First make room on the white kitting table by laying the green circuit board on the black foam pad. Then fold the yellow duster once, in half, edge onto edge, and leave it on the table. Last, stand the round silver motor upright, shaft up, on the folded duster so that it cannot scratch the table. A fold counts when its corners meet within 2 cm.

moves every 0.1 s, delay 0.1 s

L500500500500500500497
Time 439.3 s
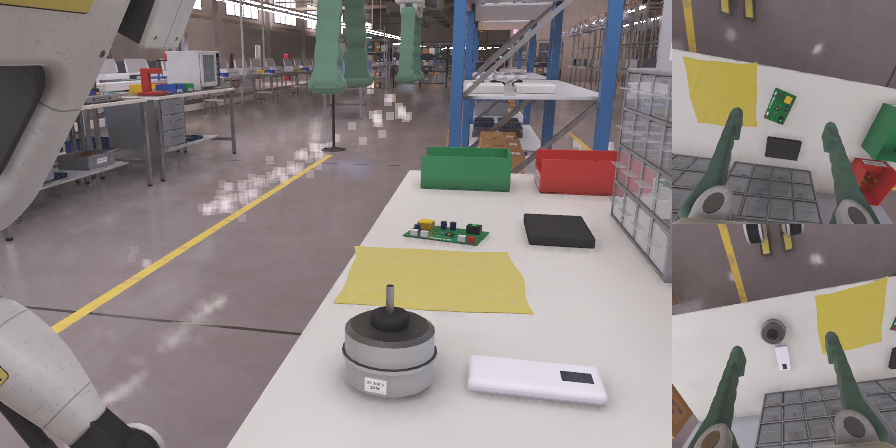C515 R501509405500600500524500597124e450408352 L534512523500600500524500597124e471416558

L501504500502505499500
L503511500504512498491
L506519499506520498500
L508524500509526498494
L508527500511529498500e517506487
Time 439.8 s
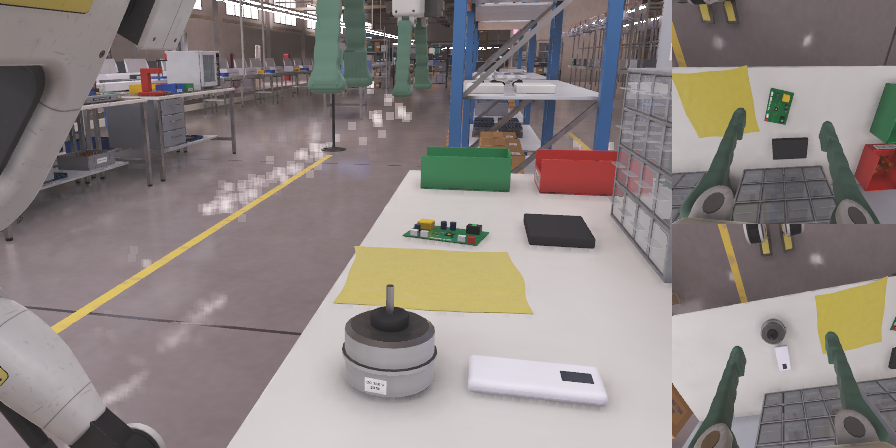C515 R501509405500600500524500597124e450408353 L536520523504600509550490586109e475416554

L508527499511530499494e519510490
L508527499511530500500e521514490
L508527500512530501494e521514487
L507528500513529502500e522516486
L508526499513529503495e523516483
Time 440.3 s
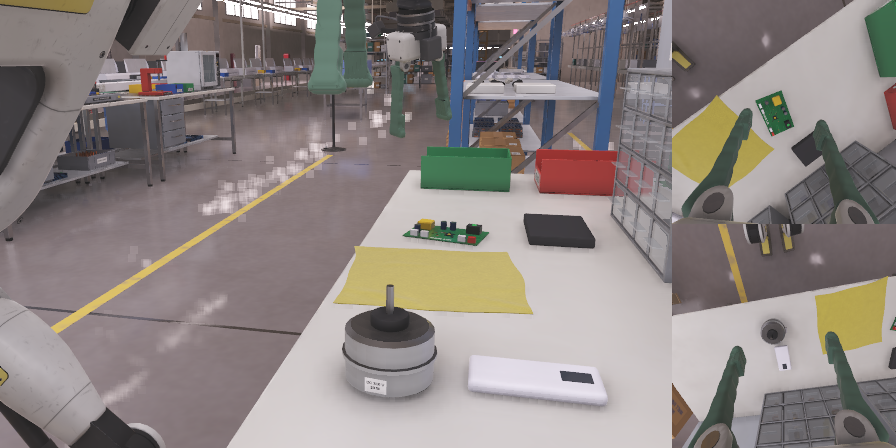C515 R501510405500600500524500597124e450408352 L540535523513596526588477542097e486423547

L509526499514528504500e523515480
L508527500514528505494e524520479
L508527500515528506500e523519477
L508527499515527507495e523523477
L507525500516526508500e523534484
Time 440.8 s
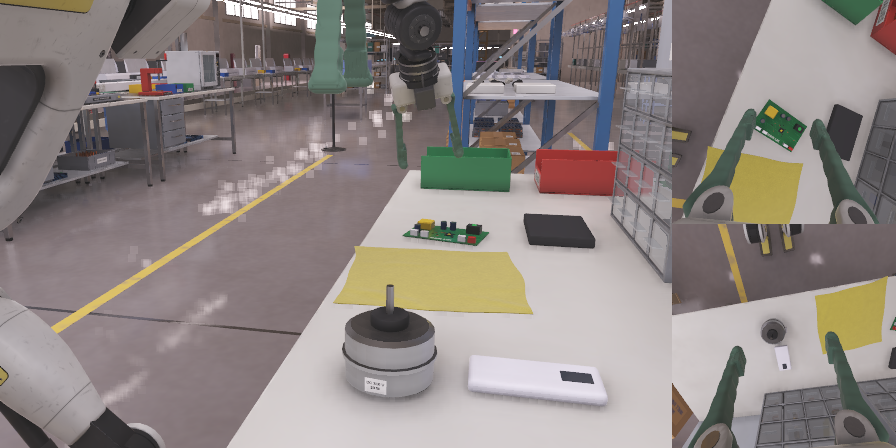C515 R501509405500600500524500597124e450408353 L545549523522588543597483485081e499434535

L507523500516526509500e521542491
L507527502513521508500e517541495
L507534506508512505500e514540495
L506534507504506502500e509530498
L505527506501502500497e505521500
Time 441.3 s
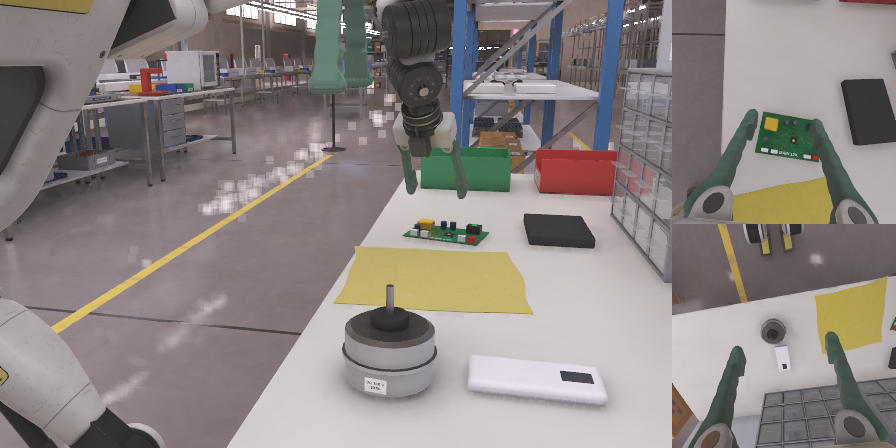C515 R501509405500600500524500597124e450408352 L548566525526581552589501454081e507454531

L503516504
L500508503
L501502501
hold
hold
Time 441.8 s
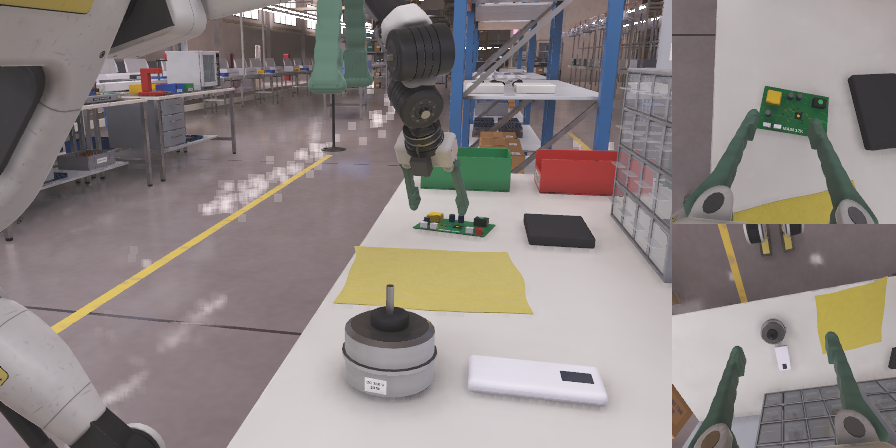C515 R501509405500600500524500597124e450408352 L549570526527581552589500454078e508458531

hold
hold
L503499508502500499500
L508499516504501498500
L512499524505501498500
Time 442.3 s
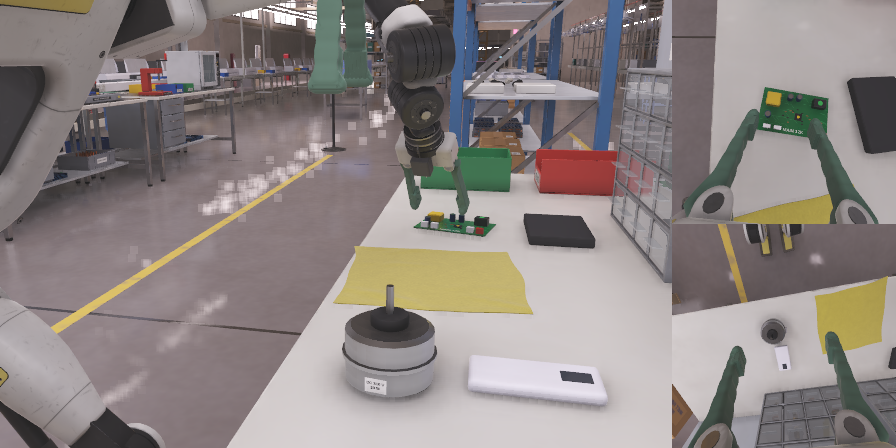C515 R501509405500600500524500597124e450408352 L551570529529579554588500453078e508458532

L514499527505501497500
L511499523504501498500
L507499515503500498500
L504499508
L502500503
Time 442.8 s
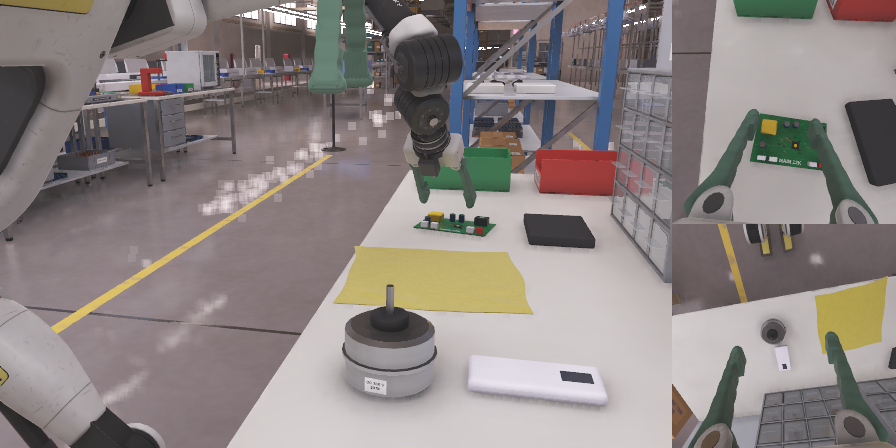C515 R501509405500600500524500597124e450408352 L556570539532575559588500453078e507459534

hold
hold
hold
L501506503
L502513506
L502515506
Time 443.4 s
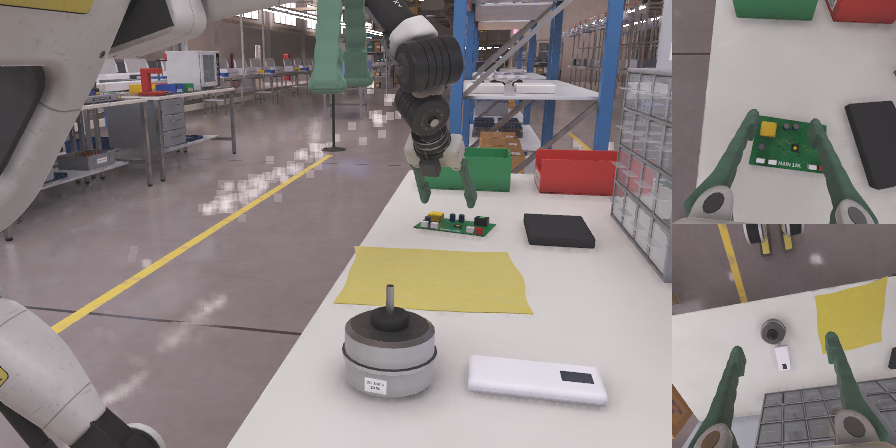C515 R501509405500600500524500597124e450408352 L557571540532574559588500453078e507460534

L501514503
L500513501500501500500
L500512501
L501507501
hold
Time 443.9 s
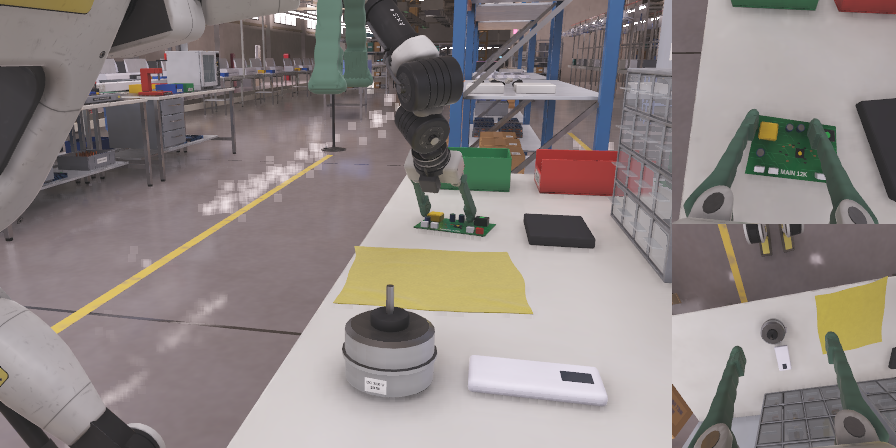C515 R501509405500600500524500597124e450408352 L557578542532574559588500452078e508464533

hold
L499500500500500500490
L499500500500500500490
L500501500500500500478
hold
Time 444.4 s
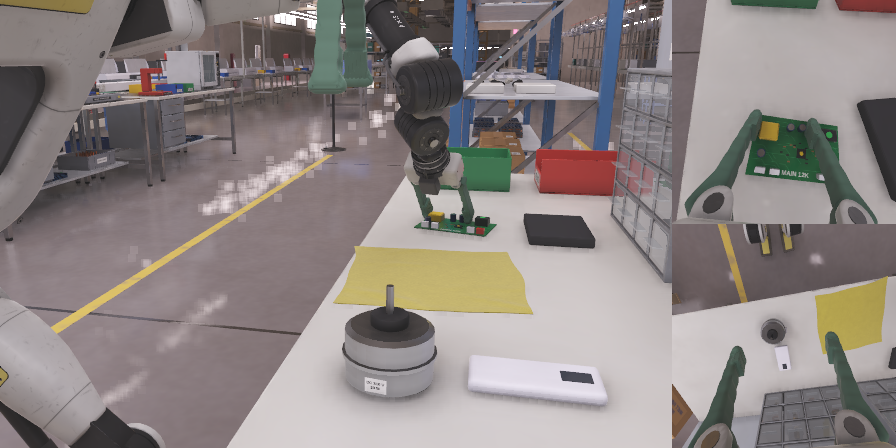C515 R501509405500600500524500597124e450408352 L557578542532574559588500452069e508464533

hold
hold
hold
hold
L501494500e498499505
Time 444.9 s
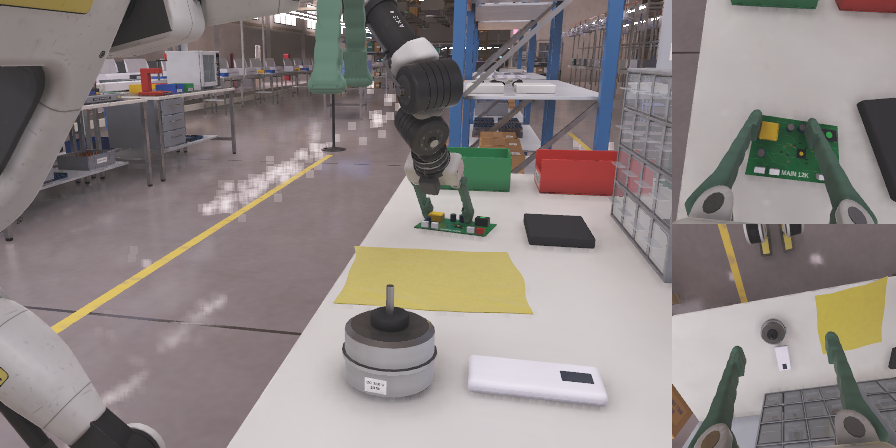C515 R501509405500600500524500597124e450408352 L557578542532574559588500452068e508464533

L502481500
L504474499
L507474497
L507481497
L505491498
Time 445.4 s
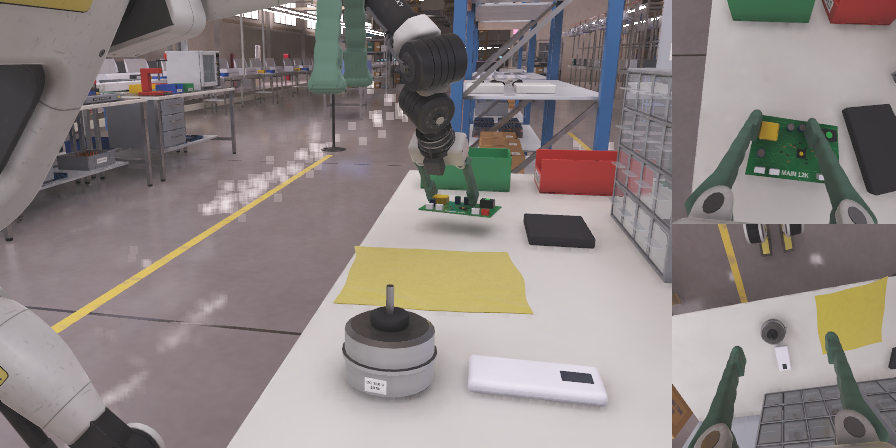C515 R501509405500600500524500597124e450408353 L560567541532575558588500452068e507458535

hold
hold
hold
L506499498500505500500
L515499496500510500500
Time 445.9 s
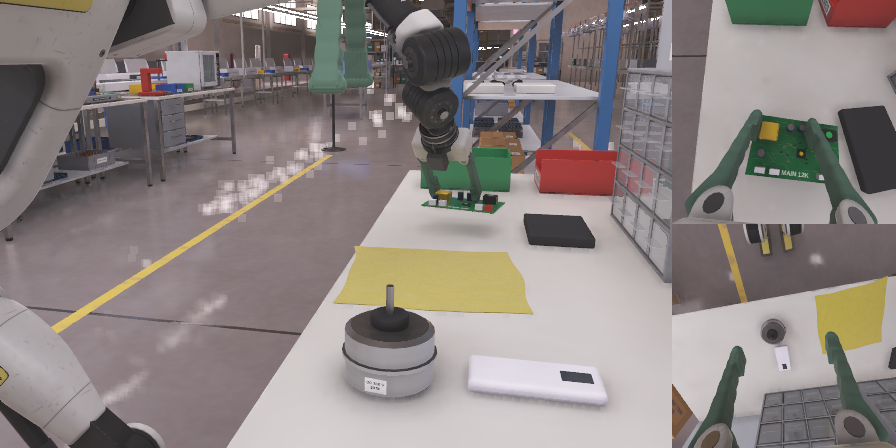C515 R501509405500600500524500597124e450408352 L561567540533574558587500451068e507458535

L522500493500514500500
L525500492500517500500e493503517
L526500491499519499500e492507524
L527500491499520499500e491502522
L528499491499520499500e492498518
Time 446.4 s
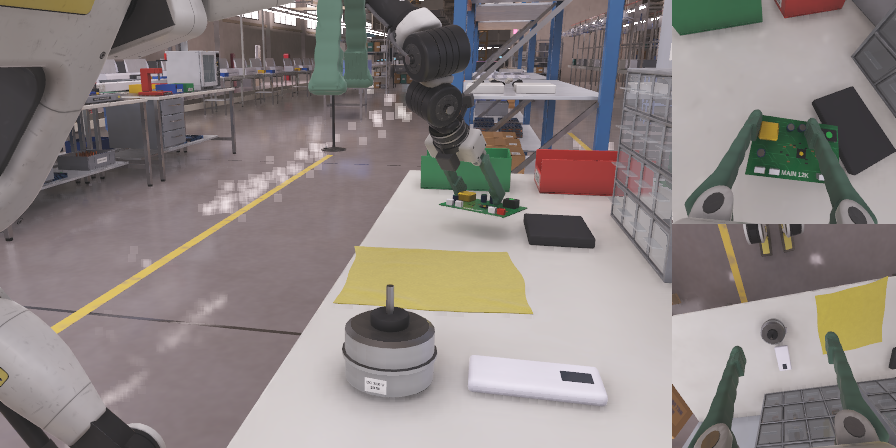C515 R501509405500600500524500597124e450408352 L575567536550574545566501425068e504458542

L527500491499519500500e491498517
L526500491500519500500e492499515
L527500490500520499500e492500515
L527500490499520499500
L526500491499520500500
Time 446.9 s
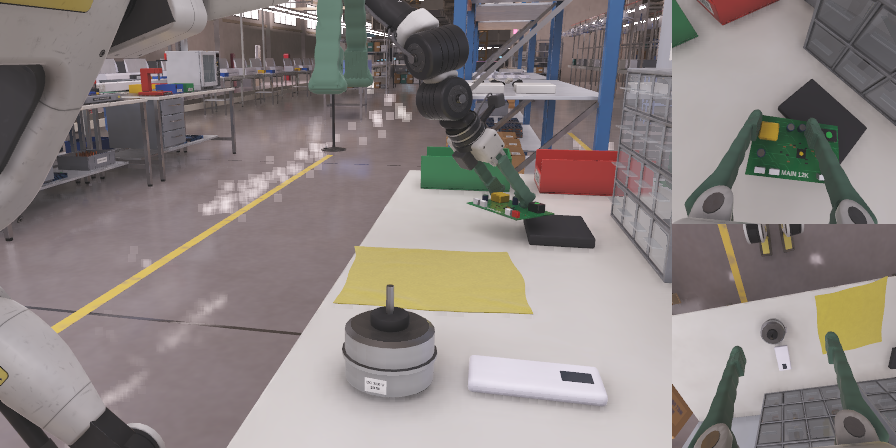C515 R501510405500600500524500597124e450408352 L589568530562574525536501407068e501458549

L526499490499520500500
L526499490499519500500
L526500490499519499500
L526500490499519499500
L526500490499520500500
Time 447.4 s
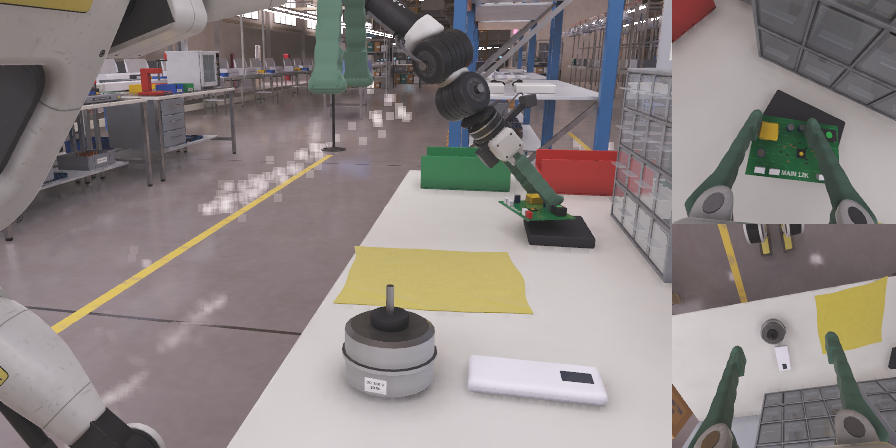C515 R501509405500600500524500597124e450408352 L602568526567574503505500400068e500459551

L525501490500519500500
L520504492500516500500
L515509494500512500500
L508513497
L502515499499502499500
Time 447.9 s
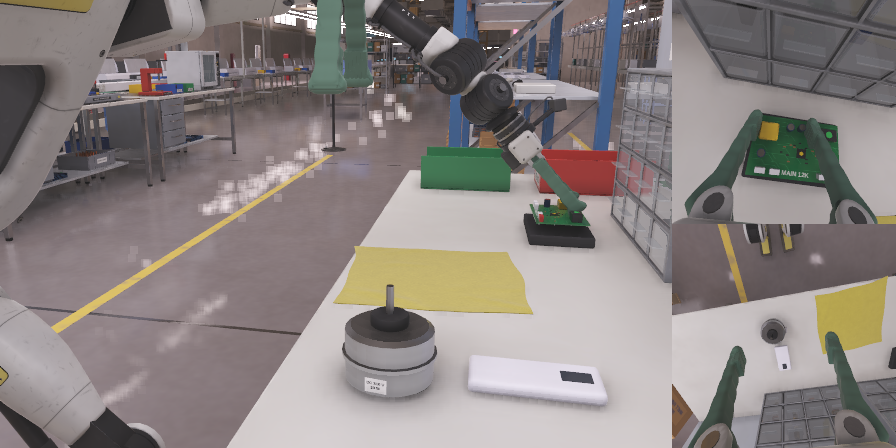C515 R501509405500600500524500597124e450408352 L613571521565575484476500403068e503467547

L500509500
L500502500500500500500
hold
hold
L500501500500500500511
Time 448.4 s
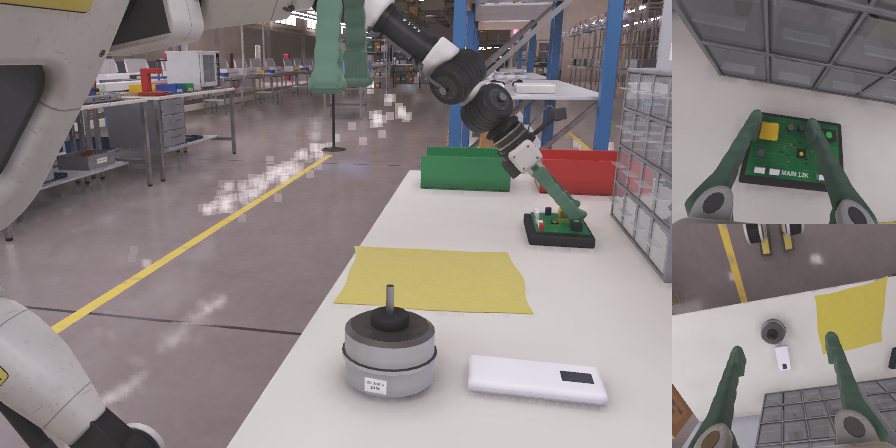C515 R501509405500600500524500597124e450408352 L613573521565574484475500403068e503469546

hold
hold
hold
R500501500500501500495 L499498500
R500506503503506499500 L496487500
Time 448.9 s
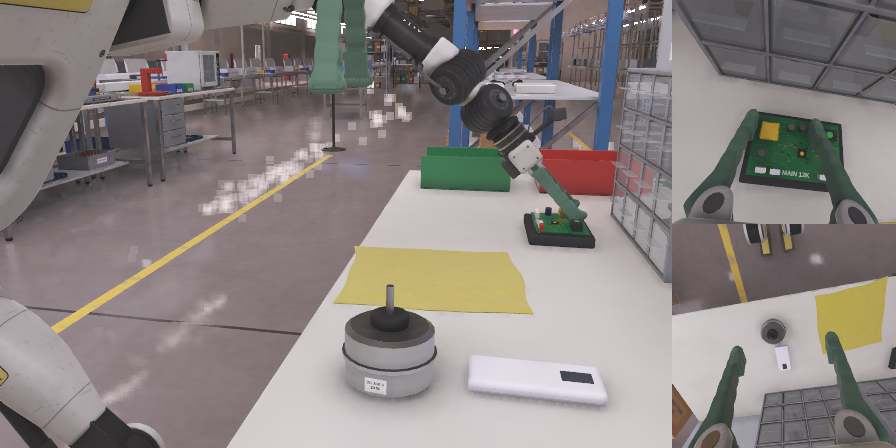C515 R501509405500600500524500597124e450408352 L613573521565574484475500403079e503469546

R500512506506511498485 L491476501500499501496
R499518508508516498500 L481474499497496503500
R499522510510521498488 L471479494494492506490e486479519
R499524512512522499500 L462490489491487510500
R499525512512522500489 L455499485489483513494
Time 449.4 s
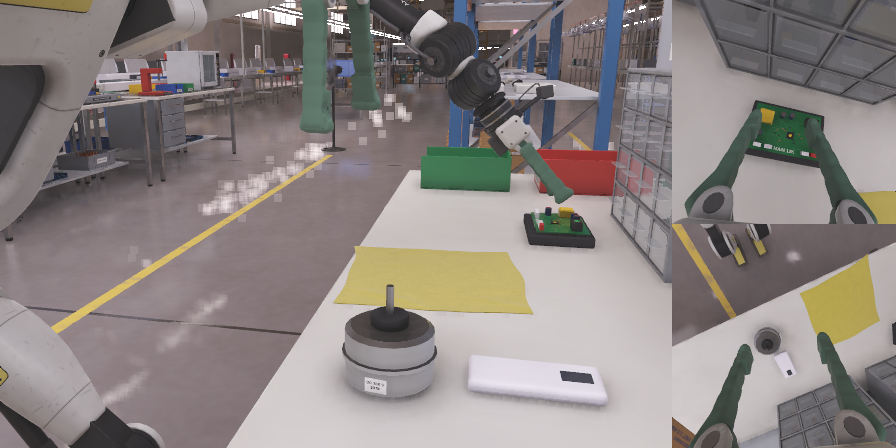C515 R501520410506599515554484583100e456418339 L601563519560578485488490401070e497457555

R500525511512522501500 L451504483489480514500
R500524512513522501489 L450504483490479515494
R499524512513522502500 L451504483490479515500
R499524511513521503489 L450504483491479514494
R499524512514521504500 L450504484492478514500
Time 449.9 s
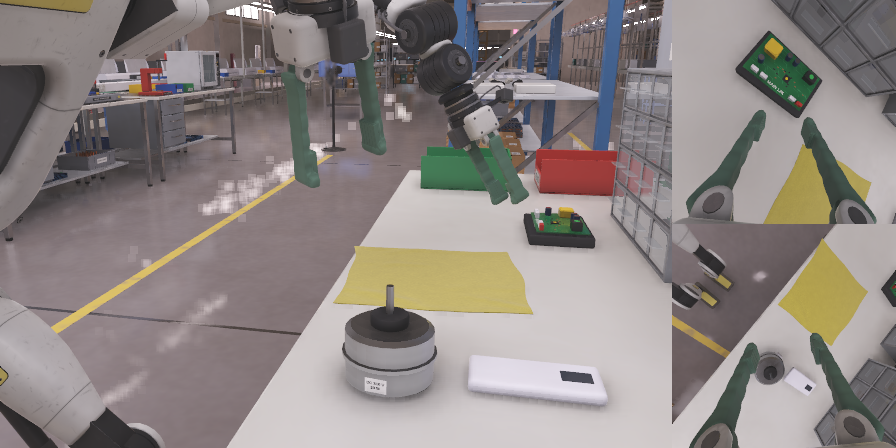C515 R501533416513593533582471549074e461435326 L574564510544589489529474408052e493452559

R499524511514521504489e505534479 L450504484493477514494
R499524510514520505500e504535482 L451504483494477514500
R499523511514519506491e503537481 L450504483495477513494
R500521510515519507500e500538479 L450504483495477513500
R500521510515518508487 L450504483496476513493
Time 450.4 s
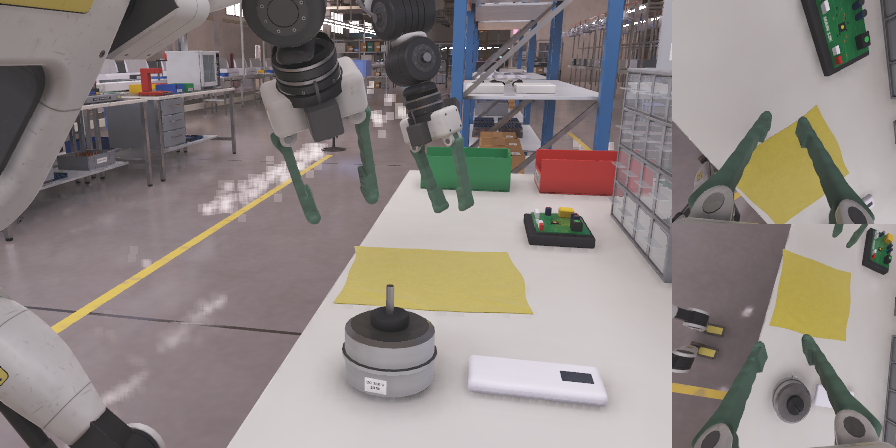C515 R501546422520584551596473506056e463455316 L546566502526596494570477433040e492450559

R499526512514517509500 L450503483498476513500
R499532515514516509482 L450503482499476513494
R498539517514516510500 L450504483499476513500
R499539517515516510488 L453504484500477512500
R499531514512512507500e493544496 L463503487500482509500e507503489
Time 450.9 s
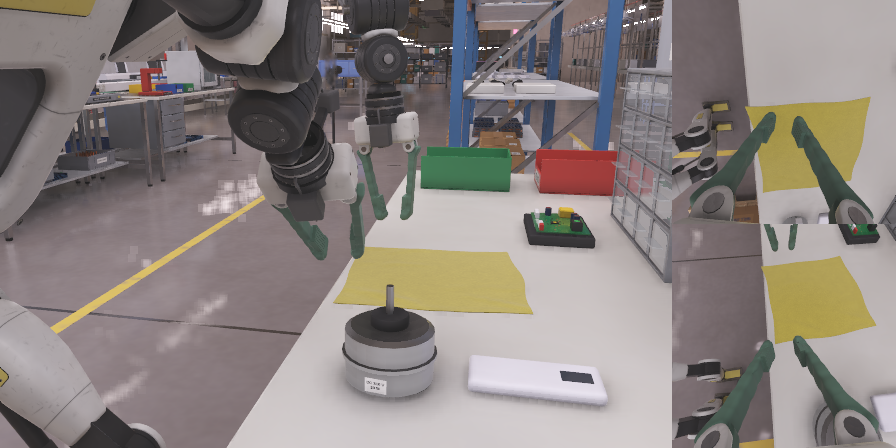C515 R500564431524572565595494471024e463482311 L520568494506600499595494471027e496448552

R499521508508508503500e494529497 L474502491501487507500e507504494
R500510505505504501500 L486502495500493504500e503502497
R499505503502502501500 L493502499500497502497
R500500501501501500500
hold
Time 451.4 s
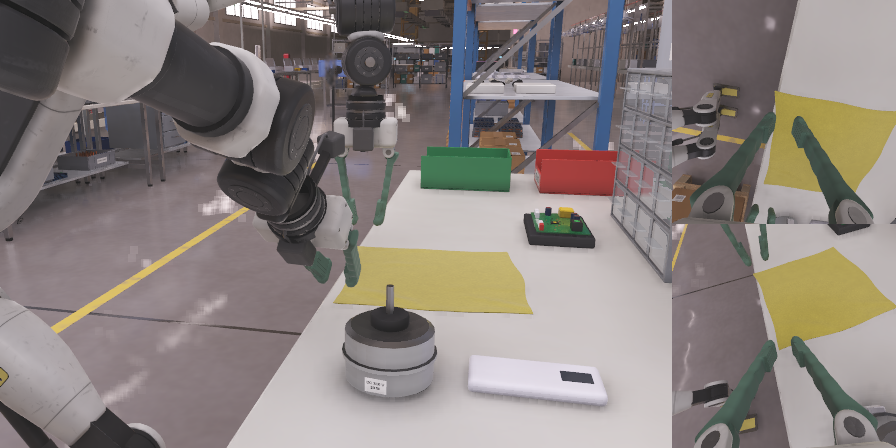C515 R500569433527567569593500463024e461490311 L512568492500600500599500483027e497449550

hold
L500500500
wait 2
R504507510 L500511503
R507513520 L500521506
R508517525 L501526507
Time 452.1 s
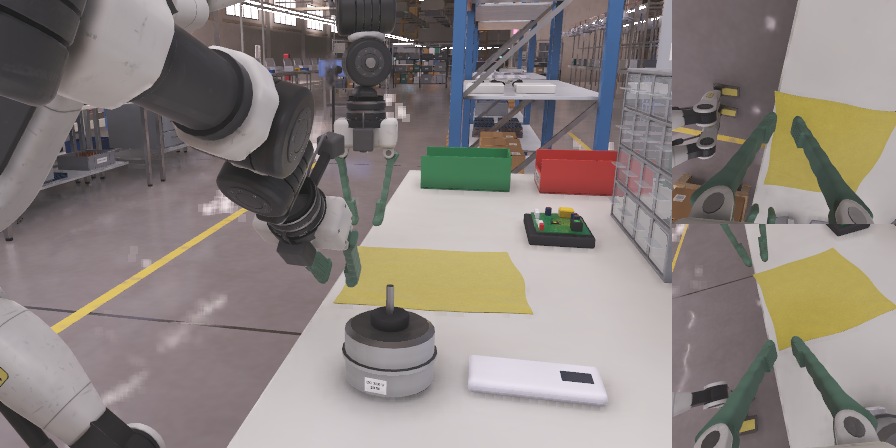C515 R501572436527567569593500463024e463493315 L512571492500600500599500483024e498452550

R508517524 L502524506
R505516515 L500519504
R501513505 L499513501
R500508500 L499507499
L500502499
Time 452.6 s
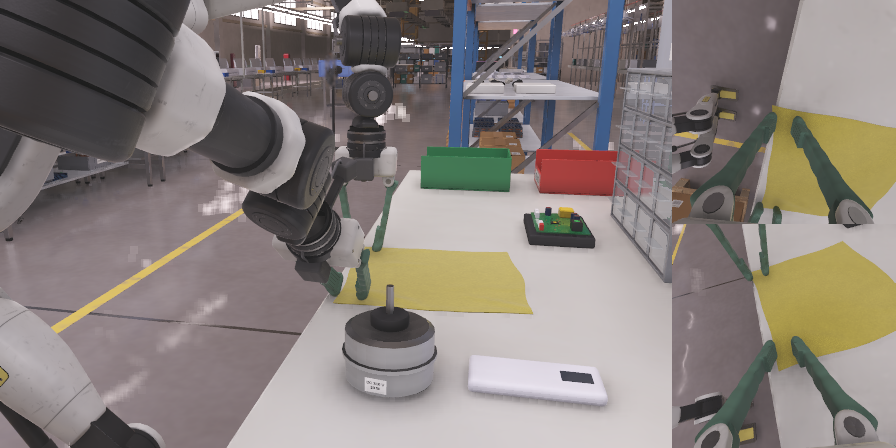C515 R504579444528567569593500463024e465499322 L512581495500600500599500483024e500457550

hold
R500504499499500501490 L501502500500500500490
R499503499499500501490 L501502500500500500490
R500503500500500500490 L500502500500500500490
R500503500500500500491
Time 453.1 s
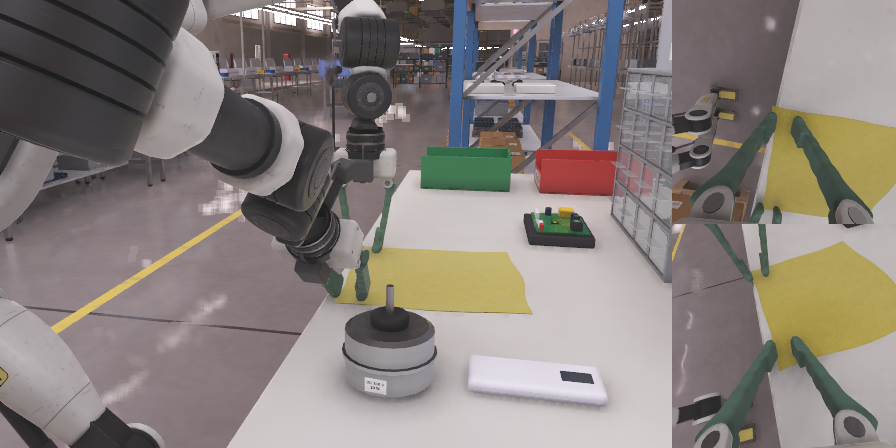C515 R504579444528567569593500463014e465499322 L512581494500600500599500483020e500457550

R500503499500500501493 L500501500500500500492
R500503499500500501493 L501501500500500500493
hold
R499502500500500500495 L500500500500500500495
hold
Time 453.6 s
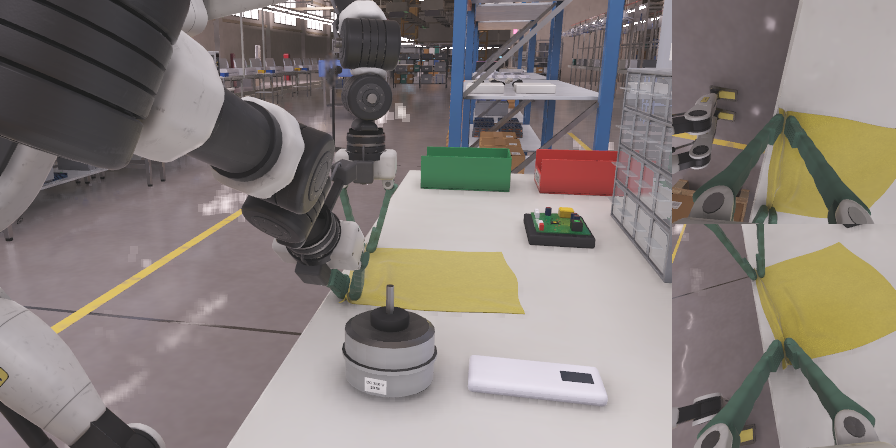C515 R504579444528567569593500463003e465499322 L512582494500600500599500483003e500457549

hold
R499502499
hold
hold
hold
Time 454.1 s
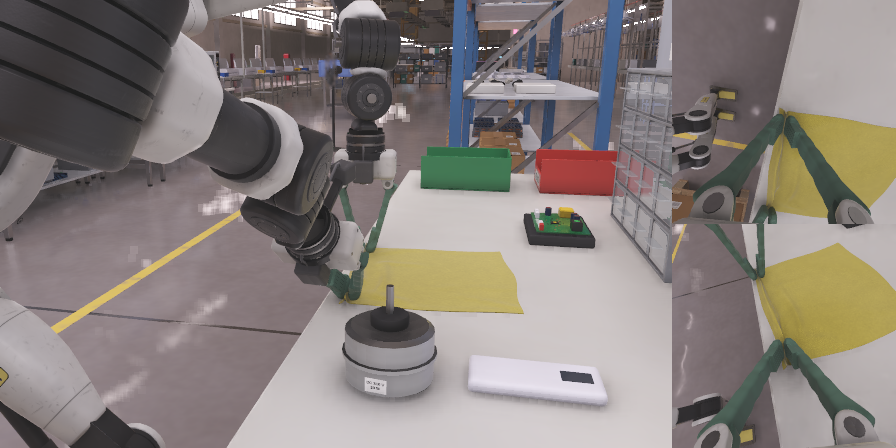C515 R504579444528566569593500463001e465500321 L512582494500600500599500483002e500457550

R498493500e502491500 L500491500
R496482500 L500481500
R495470501 L500470500e491483509
R493464501499500501500 L499464500e490482508
R491461502498499501500 L500461500500503501500
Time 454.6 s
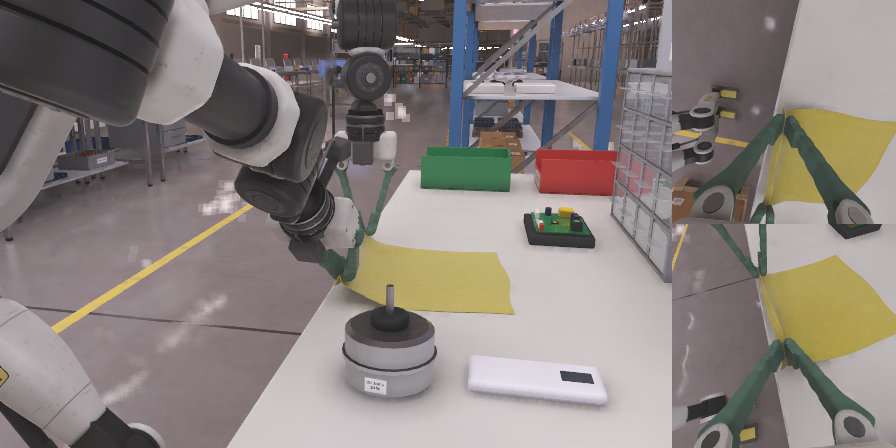C515 R502568444528567569593500463001e466491320 L512570494501600500599499483002e496451553

R491464502497498501500 L500464500500505501500
R493473502 L500473501500505500500
R495482501499499501500 L500482501501504500500
R497491501 L501491500
R499496500 L501497499
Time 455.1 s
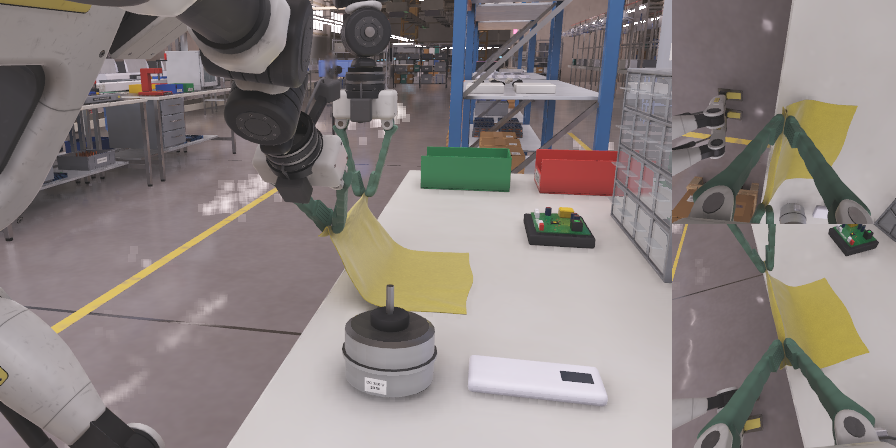C515 R498555445525569567593500464001e468480321 L512557495500600500597500476002e493443555

hold
L500500500
hold
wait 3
R502500500 L502500500
R511501497 L510501498
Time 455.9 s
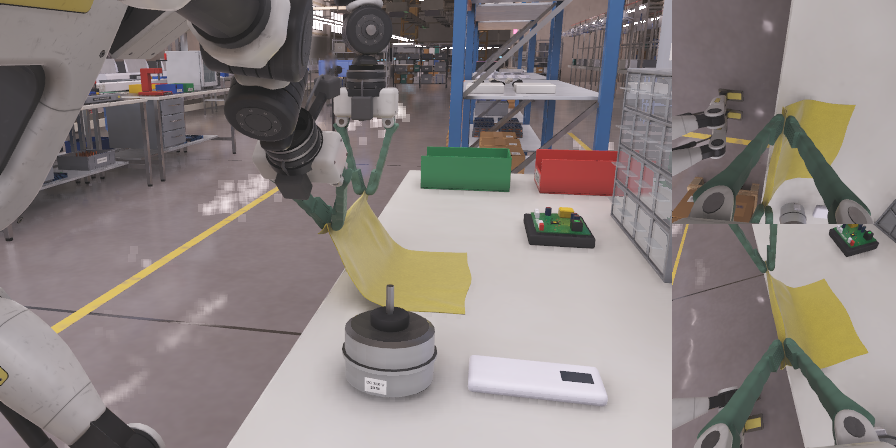C515 R499555445525569568593500464001e468480321 L513557494500600500597500476002e493442554

R522502494 L521502495
R534504491e501497502 L533505492
R543507489 L540509490
R545514489499500500500 L541516490
R542521490 L538522492
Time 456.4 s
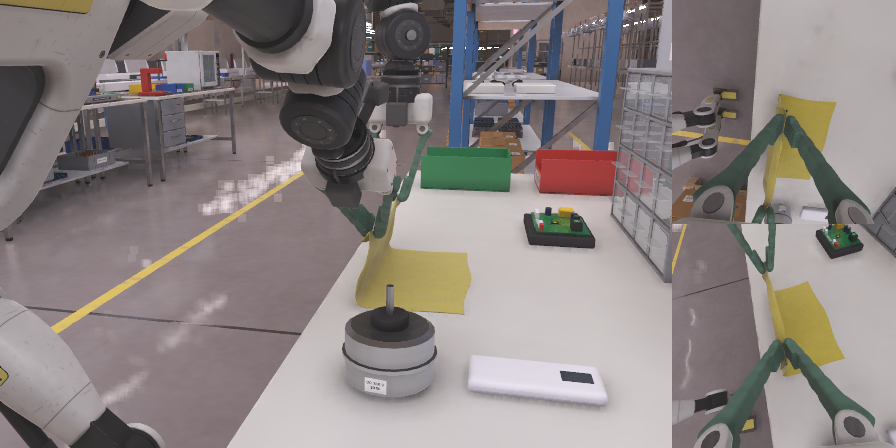C515 R517558440525570567594501465001e469481322 L530561490499600501597501476002e499444544

R538527491498500500500 L535528493e517528483
R534531492498500500500 L532531493499499499500e516535485
R529530494498500500500 L527530495e512527486
R523527495 L522524496e509517486
R515521496 L513519497e507513490
